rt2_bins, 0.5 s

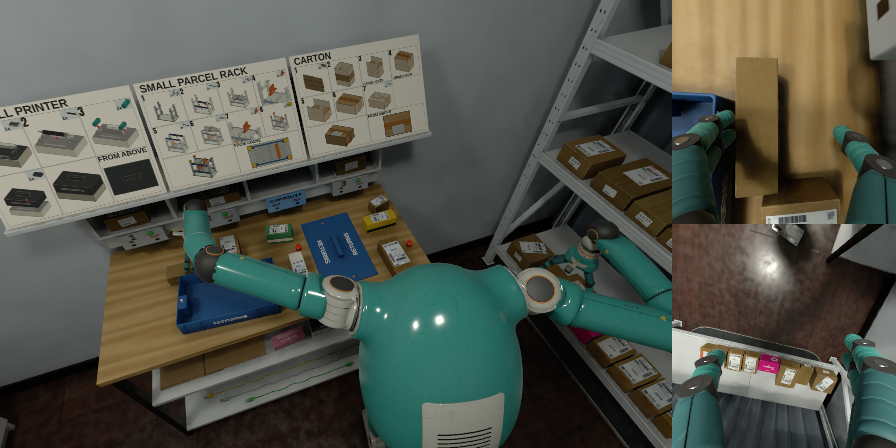R 199 -520 71, 0 0 -100, 87 50 0, 126, tips 0 -75 146, 12 74 147, -12 74 147. L 470 728 76, 1 37 -93, 99 11 5, 109, tips 0 64 145, 12 -62 147, -12 -63 146. Base. Camera -365 265 1084, 67 -5 -74, -11 -99 -3

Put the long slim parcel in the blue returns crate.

0 128 128 128 128 128 128 0 128 128 128 128 128 128 128 128 128 126 126 120 128 136 132 33 128 128 128 128 128 128 128 128 128 128 128 128
